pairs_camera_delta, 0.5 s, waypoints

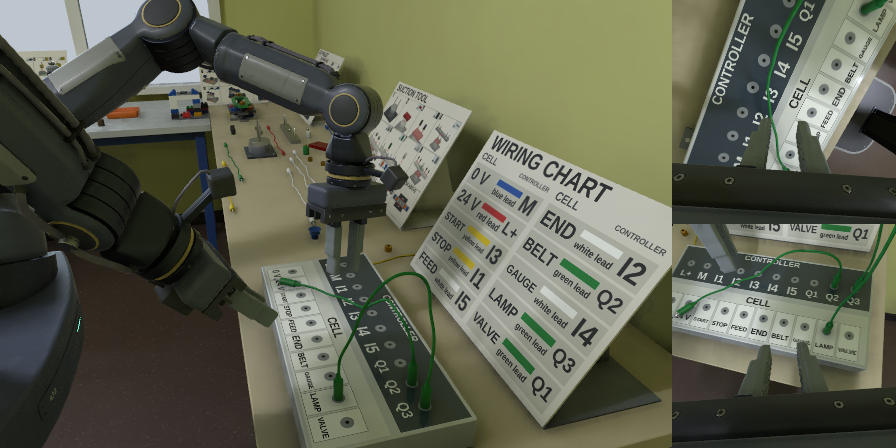R -91 98 571, 56 53 64, 53 35 -77, 26. L 11 59 724, -6 96 26, -81 10 -58, 26. Base. Camera 1267, 0 -91 -42

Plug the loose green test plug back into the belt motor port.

R: position x=+0 y=+0 z=+0 rotation rx=+0.0 ry=+0.0 rz=-0.1 | L: position x=-29 y=-1 z=+26 rotation rx=+14.0 ry=-11.6 rz=+7.5
